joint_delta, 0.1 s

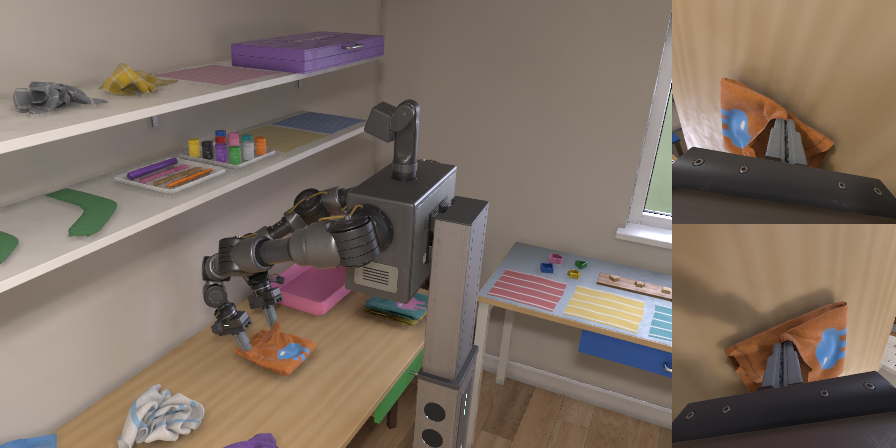R joints 73 -9 -128 39 -61 40 57, 491 -43 54, -43 14 -89, -90 1 44, 2. L joints 72 0 -120 43 -68 33 47, 493 110 54, -44 -13 -89, 90 -1 -44, 2. Torso joints 845. Base. Camera -464 1447 1152, 41 -83 -38, -89 -45 2

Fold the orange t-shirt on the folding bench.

R499498496494502505499499 L500500500500501498501499 B500500500
